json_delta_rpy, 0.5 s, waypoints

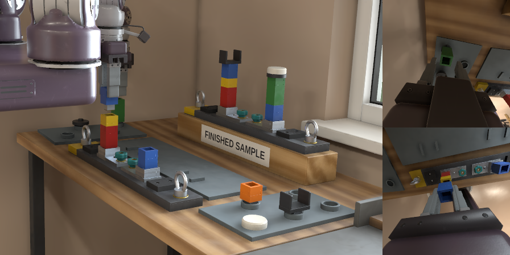R 305 116 187, 0 0 -100, -2 -100 0, 32. L 512 460 121, 1 0 -100, -8 -100 0, 48. Base. Camera -398 -1258 448, 56 80 -22, 83 -56 4

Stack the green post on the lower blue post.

{"right": {"position": {"x": -0.8, "y": -1.1, "z": -3.5}, "grip": 0.00}, "left": {"position": {"x": 0.5, "y": -0.4, "z": -4.5}, "rotation": {"roll": 0.0, "pitch": 0.1, "yaw": -0.5}}, "base": {"forward": 0.1, "left": -0.1, "turn_left": 0.0}}
